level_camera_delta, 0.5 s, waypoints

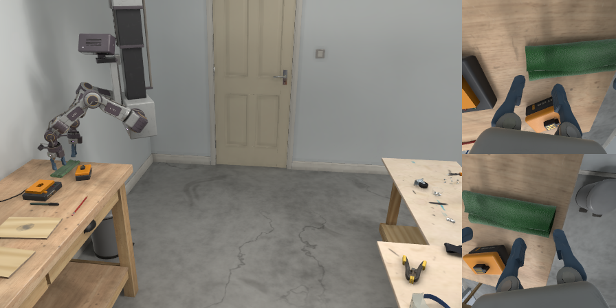R -895 851 1983, -8 98 -17, -25 15 96, 44. L -914 852 1827, 0 100 9, 48 -8 88, 44. Base. Camera 1080, 0 40 92, 100 1 0

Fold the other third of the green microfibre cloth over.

R495504504501541487500 L493503499505458494500 B500500500
